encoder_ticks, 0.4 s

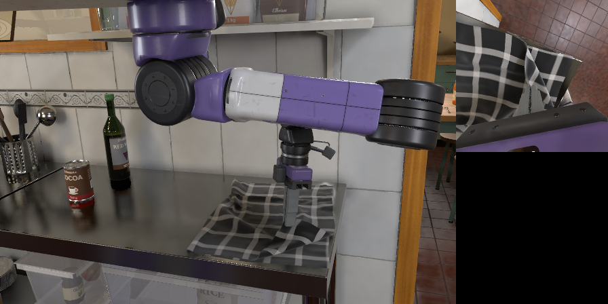R joints 53 86 -108 141 -100 83 -79, 579 47 943, -11 -2 -99, -21 -98 4, 2. Torso joints 480. Camera 56 -740 1416, 41 86 -30, 90 -44 -5
2650,3029,820,3647,913,2990,1147,2,480

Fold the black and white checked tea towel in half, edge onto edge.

2709,3071,800,3648,931,2978,898,4,480
